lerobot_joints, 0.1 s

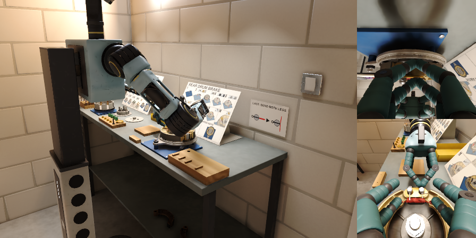R joints 28 39 -51 97 106 -53 17, 420 -2 132, -4 90 -43, 100 4 0, 54, tips 19 -35 131, 19 35 131, -19 35 131, -19 -34 131. L joints 47 52 -77 99 -72 41 23, 429 66 83, 3 -77 -64, 100 4 0, 0, tips 19 4 131, 19 -6 131, -19 -6 130, -19 5 131. Torso joints 814. Base. Camera -308 -1103 527, 54 79 -29, 82 -57 0
{"right_j1.pos": 28.4, "right_j2.pos": 39.3, "right_j3.pos": -51.4, "right_j4.pos": 97.5, "right_j5.pos": 105.7, "right_j6.pos": -52.6, "right_j7.pos": 17.2, "right_grip.pos": 48, "right_thumb_x.pos": 18.6, "right_thumb_y.pos": -35.2, "right_thumb_z.pos": 131.1, "right_index_x.pos": 18.6, "right_index_y.pos": 34.5, "right_index_z.pos": 131.2, "right_middle_x.pos": -18.6, "right_middle_y.pos": 34.6, "right_middle_z.pos": 131.0, "right_ring_x.pos": -18.6, "right_ring_y.pos": -34.5, "right_ring_z.pos": 131.2, "left_j1.pos": 46.7, "left_j2.pos": 51.9, "left_j3.pos": -77.0, "left_j4.pos": 99.3, "left_j5.pos": -72.3, "left_j6.pos": 40.7, "left_j7.pos": 23.0, "left_grip.pos": 0, "left_thumb_x.pos": 18.7, "left_thumb_y.pos": 4.3, "left_thumb_z.pos": 131.0, "left_index_x.pos": 18.6, "left_index_y.pos": -6.4, "left_index_z.pos": 131.4, "left_middle_x.pos": -18.6, "left_middle_y.pos": -5.7, "left_middle_z.pos": 130.2, "left_ring_x.pos": -18.6, "left_ring_y.pos": 5.0, "left_ring_z.pos": 130.8, "t1.pos": 814.2, "forward.pos": 0.0, "left.pos": 0.0, "turn_left.pos": 0.0}

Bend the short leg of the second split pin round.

{"right_j1.pos": 34.9, "right_j2.pos": 34.8, "right_j3.pos": -54.1, "right_j4.pos": 91.4, "right_j5.pos": 101.5, "right_j6.pos": -55.1, "right_j7.pos": 21.4, "right_grip.pos": 48, "right_thumb_x.pos": 18.6, "right_thumb_y.pos": -34.6, "right_thumb_z.pos": 131.3, "right_index_x.pos": 18.6, "right_index_y.pos": 34.9, "right_index_z.pos": 131.2, "right_middle_x.pos": -18.6, "right_middle_y.pos": 35.0, "right_middle_z.pos": 131.1, "right_ring_x.pos": -18.6, "right_ring_y.pos": -34.8, "right_ring_z.pos": 131.2, "left_j1.pos": 46.8, "left_j2.pos": 51.5, "left_j3.pos": -77.3, "left_j4.pos": 99.0, "left_j5.pos": -72.7, "left_j6.pos": 40.7, "left_j7.pos": 23.4, "left_grip.pos": 0, "left_thumb_x.pos": 18.7, "left_thumb_y.pos": -6.7, "left_thumb_z.pos": 125.9, "left_index_x.pos": 18.6, "left_index_y.pos": 11.4, "left_index_z.pos": 122.4, "left_middle_x.pos": -18.6, "left_middle_y.pos": 9.3, "left_middle_z.pos": 122.6, "left_ring_x.pos": -18.6, "left_ring_y.pos": -10.6, "left_ring_z.pos": 122.8, "t1.pos": 814.0, "forward.pos": 0.0, "left.pos": 0.0, "turn_left.pos": 0.0}
